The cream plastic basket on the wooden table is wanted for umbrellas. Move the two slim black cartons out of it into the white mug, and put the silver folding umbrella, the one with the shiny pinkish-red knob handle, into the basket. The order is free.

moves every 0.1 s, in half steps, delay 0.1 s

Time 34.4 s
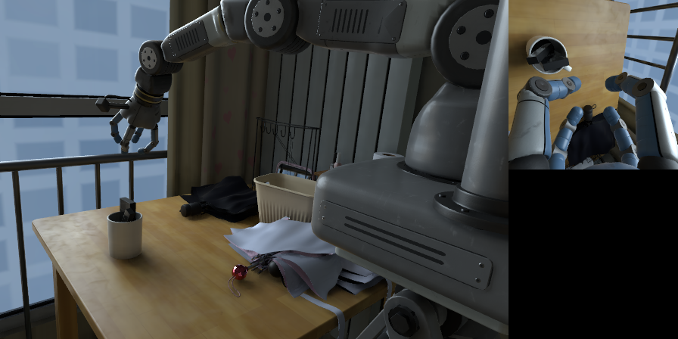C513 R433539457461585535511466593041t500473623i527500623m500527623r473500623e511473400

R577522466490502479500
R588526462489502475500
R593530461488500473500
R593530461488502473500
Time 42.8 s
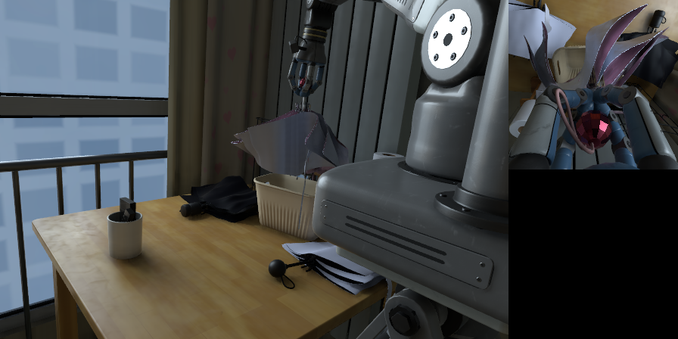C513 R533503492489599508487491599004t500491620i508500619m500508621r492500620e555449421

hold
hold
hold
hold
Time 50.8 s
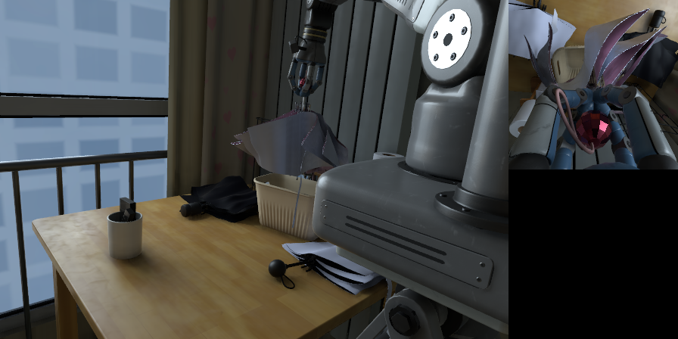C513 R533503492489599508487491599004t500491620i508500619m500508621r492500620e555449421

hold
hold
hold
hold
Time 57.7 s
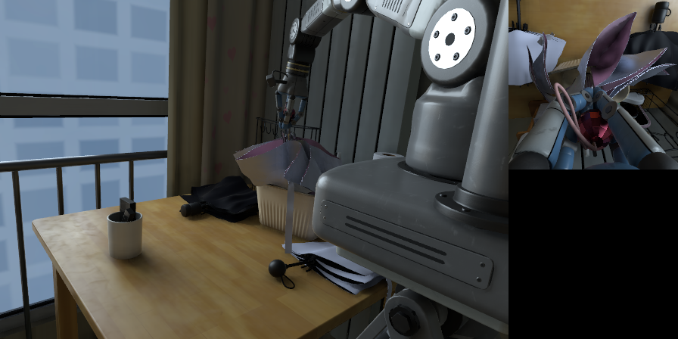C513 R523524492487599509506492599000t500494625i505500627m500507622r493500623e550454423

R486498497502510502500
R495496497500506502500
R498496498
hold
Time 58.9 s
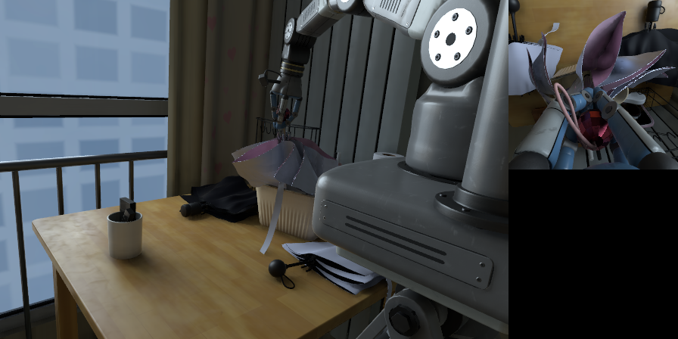C513 R520524492486599510512492599000t500494625i505500627m500507622r493500623e549455422

hold
hold
R500492498500502500500
R500488500500504500500
R500482500502506502500
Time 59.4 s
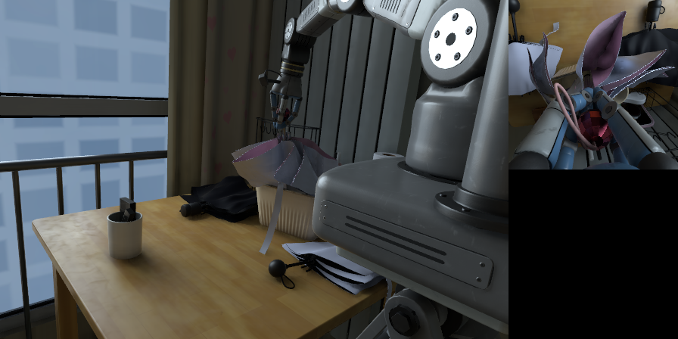C513 R520524492486599510513492599000t500494625i505500627m500507622r493500623e549455422

R498478500500508502500
R498480502500512502500
R497488503499514504500
R499492506499518504500
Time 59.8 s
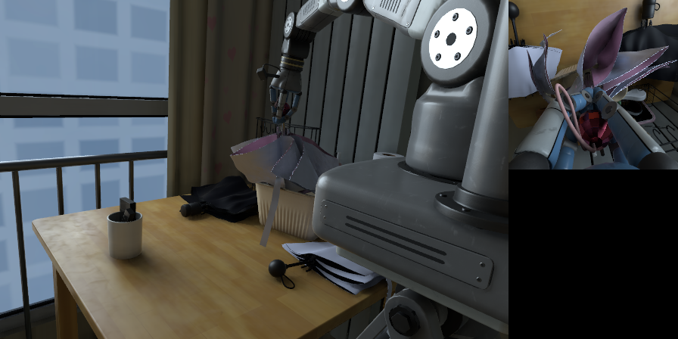C513 R519520493486598510519492598000t500494625i505500627m500507622r493500623e548455422

R498496508499520504500
R496498507497522505500
R496496507497524505500
R498496508499526506500
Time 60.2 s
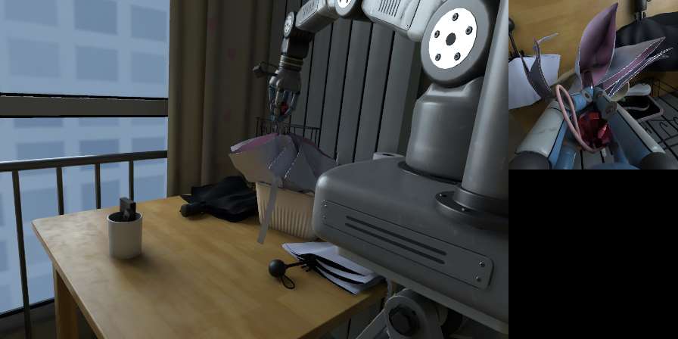C513 R518520495484598511533495594000t500494625i505500627m500507622r493500623e548458423

R496496507499526506500
R496496507499524506500
R496498507499522504500
R499498506499518504500
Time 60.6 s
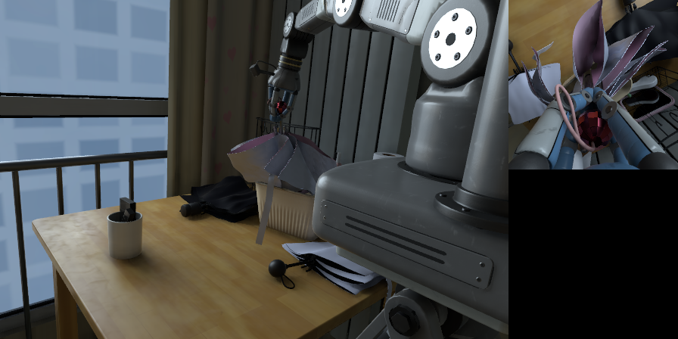C513 R517520497482598512550498586000t500494625i505500627m500507622r493500623e548461424

R499496504499514504500
R500496502500512502500
R500496500500510502500
R500496500500506502500
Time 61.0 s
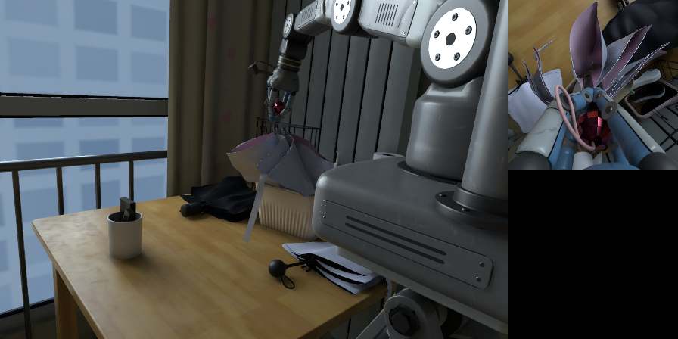C513 R516520498482597513560500580000t500494625i505500627m500507622r493500623e548463425

R502496500500504502500
hold
hold
hold
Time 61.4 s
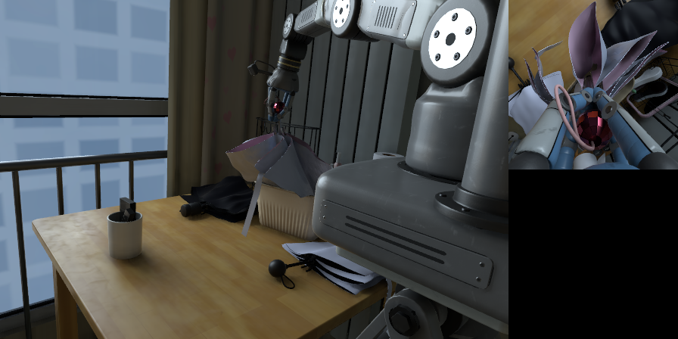C513 R516520499481597513563501578000t500494625i505500627m500507622r493500623e548465426

hold
hold
hold
hold
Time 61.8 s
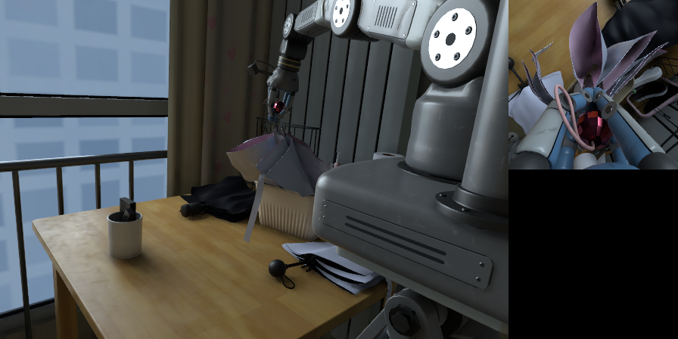C513 R516520499481597514563501578000t500494625i505500627m500507622r493500623e548465426

hold
hold
hold
hold
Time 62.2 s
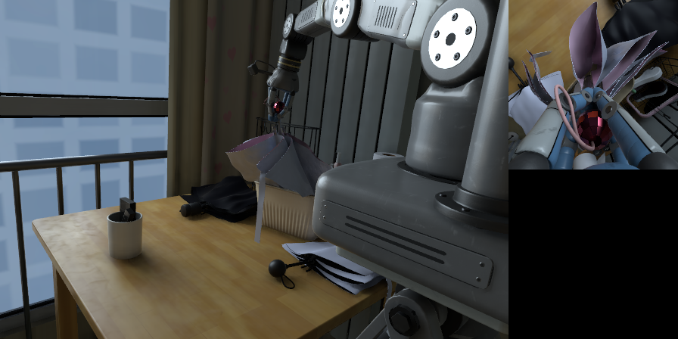C513 R516520499481597514563501578000t500494625i505500627m500507622r493500623e548465426

hold
hold
hold
hold
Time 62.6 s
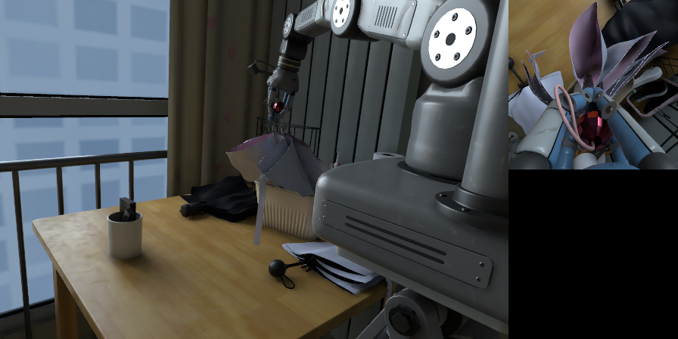C513 R516520499481597514563501578000t500494625i505500627m500507622r493500623e548465426

hold
hold
hold
hold
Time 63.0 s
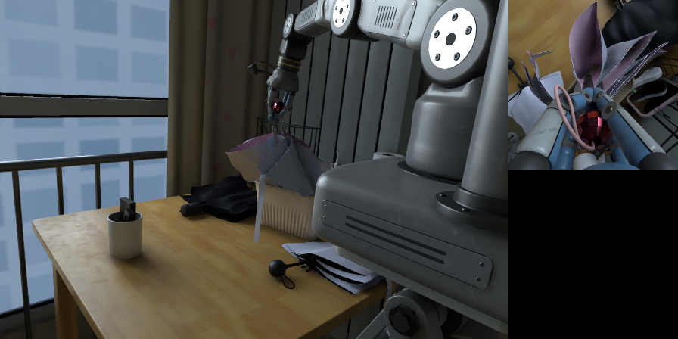C513 R516520499481597514563501578000t500494625i505500627m500507622r493500623e548465426

hold
hold
hold
hold
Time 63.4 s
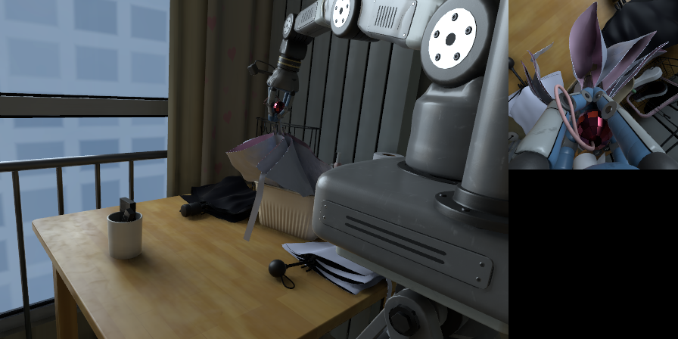C513 R516520499481597514563501578000t500494625i505500627m500507622r493500623e548465426

hold
hold
hold
hold
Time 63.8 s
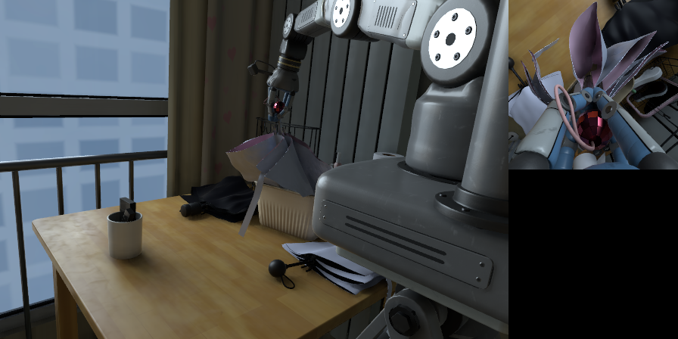C513 R516520499481597514563501578000t500494625i505500627m500507622r493500623e548465426

hold
hold
hold
hold
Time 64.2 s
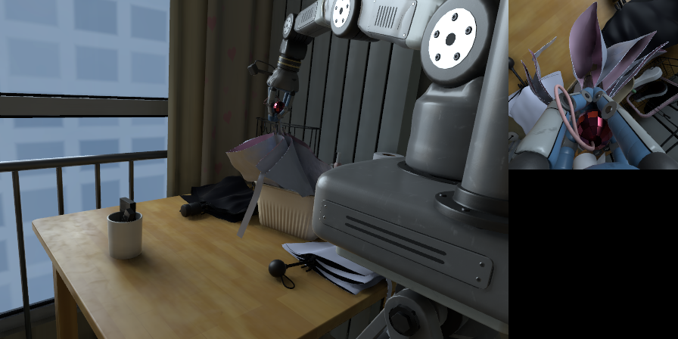C513 R516520499481597514563501578000t500494625i505500627m500507622r493500623e548465426

hold
hold
R502504498
R506512499
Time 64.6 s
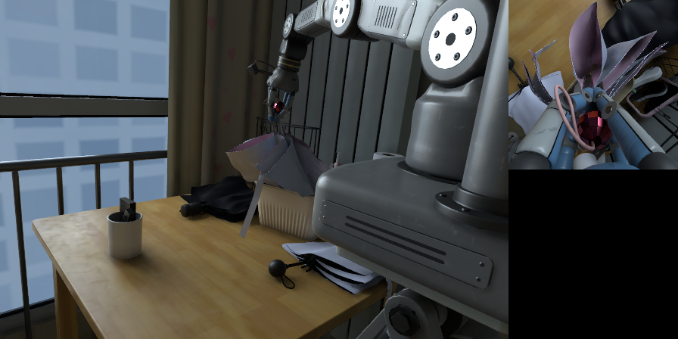C513 R516520499481597514563501578000t500494625i505500627m500507622r493500623e548465426

R508524502
R510532502502500500500
R509536504
R509534504502500502500
